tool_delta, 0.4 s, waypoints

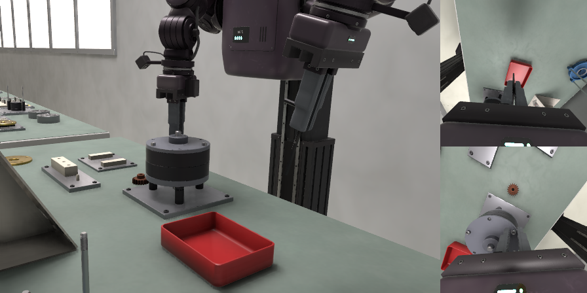R -90 158 843, -1 100 -1, 30 1 95, 16. L 107 70 483, -19 97 17, -66 0 -75, 5. Base. Camera 293, 1 22 98, 100 -4 0

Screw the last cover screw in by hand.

R500499500500500500492 L500500500500500500495 B500500500
